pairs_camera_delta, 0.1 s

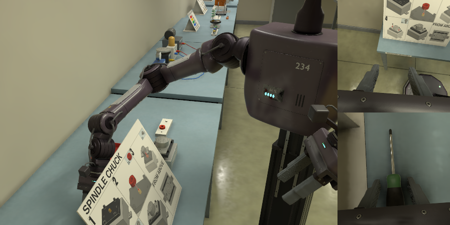R -235 318 975, -12 99 -4, -97 -11 22, 50. L 233 144 612, -61 66 45, 16 -45 88, 55. Base. Camera 741, 0 -89 -45

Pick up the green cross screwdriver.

R: position x=+0 y=-1 z=+0 rotation rx=+0.0 ry=+0.0 rz=+0.1 grip=-40 | L: position x=+0 y=+0 z=+0
